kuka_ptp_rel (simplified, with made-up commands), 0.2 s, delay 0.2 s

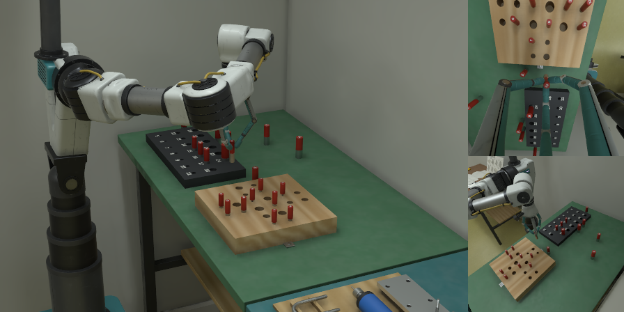R joints 112 64 -95 116 -78 97 80, 414 -238 1016, -1 1 -100, -89 46 1, 9, tips 0 -10 198, 10 5 199, -9 5 199. Torso joints 316. Base. Camera -356 -1986 1819, 37 84 -40, 91 -41 0

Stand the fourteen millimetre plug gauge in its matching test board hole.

PTP_REL {A1 -1.53, A2 2.82, A3 -0.52, A4 -0.69, A5 -1.86, A6 -0.86, A7 -2.39}
GRIP(0.0)
